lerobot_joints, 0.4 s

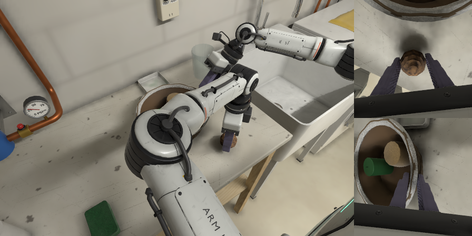R joints 82 25 -78 57 -74 68 -152, 641 -73 78, 14 57 -81, 0 -82 -58, 19. L joints 101 1 -109 80 105 -74 114, 450 -48 36, 0 0 -100, 63 -78 0, 57. Torso joints 371. Camera 189 283 632, 57 -31 -76, -54 -84 -6
{"right_j1.pos": 81.5, "right_j2.pos": 25.2, "right_j3.pos": -78.0, "right_j4.pos": 56.7, "right_j5.pos": -74.1, "right_j6.pos": 68.2, "right_j7.pos": -151.7, "right_grip.pos": 15, "left_j1.pos": 101.5, "left_j2.pos": 0.9, "left_j3.pos": -108.7, "left_j4.pos": 79.8, "left_j5.pos": 105.0, "left_j6.pos": -74.2, "left_j7.pos": 113.8, "left_grip.pos": 44, "t1.pos": 371.4}

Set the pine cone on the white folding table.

{"right_j1.pos": 81.6, "right_j2.pos": 25.2, "right_j3.pos": -78.0, "right_j4.pos": 56.7, "right_j5.pos": -74.1, "right_j6.pos": 68.2, "right_j7.pos": -151.6, "right_grip.pos": 14, "left_j1.pos": 101.1, "left_j2.pos": 1.0, "left_j3.pos": -108.9, "left_j4.pos": 80.0, "left_j5.pos": 104.7, "left_j6.pos": -73.8, "left_j7.pos": 114.1, "left_grip.pos": 42, "t1.pos": 371.5}
